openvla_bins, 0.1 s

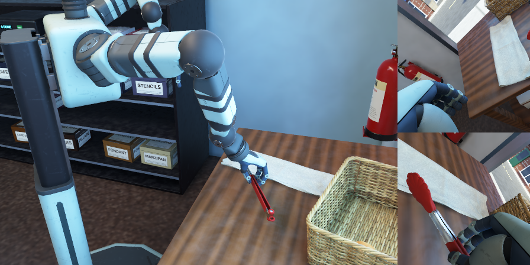R 157 140 1043, 3 89 45, 96 -16 24, 5, tips 14 33 103, 19 51 104, 3 50 104, -10 50 102. L -32 -172 1268, 4 89 46, -100 3 2, 61, tips 12 -2 104, 18 -76 105, 3 -76 105, -10 -76 102. Camera 673, -4 -89 -46

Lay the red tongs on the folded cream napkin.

135 124 137 128 117 121 0 128 128 128 128 128 128 128 128 128 128 128 128 128 128 128 128 128 128 195 128 128 128 128 128 128 128 128 128 128 128 128
